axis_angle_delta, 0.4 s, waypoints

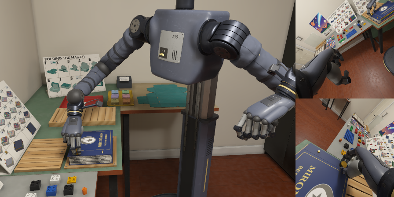R 459 -166 70, 4 6 -100, 58 81 7, 17, tips 15 32 123, 23 65 125, 6 64 124, -10 43 56, -22 42 51. L 229 434 303, 0 0 -100, -88 48 0, 22, tips 16 -21 107, 17 -73 108, 6 -44 74, -10 -40 66, -21 -39 60. Base. Camera 823 685 631, -61 -71 -35, -76 65 2

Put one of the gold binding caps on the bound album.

right position: -0.1 0.2 -0.1; rotation: 0.00 0.00 -1.00 26.9; gripper: 0.2; thumb: 0.2 1.6 -0.5; index: -0.1 -0.9 -0.3; middle: 0.0 -0.9 -0.4; ring: 0.0 -0.1 0.0; little: 0.1 -0.1 0.1
left position: 0.0 0.0 0.0; rotation: 0.04 0.19 -0.98 0.7; gripper: 2.2; thumb: 0.0 0.0 0.0; index: 0.0 0.0 0.0; middle: 0.0 0.0 0.0; ring: 0.0 0.0 -0.1; little: 0.0 0.0 0.0
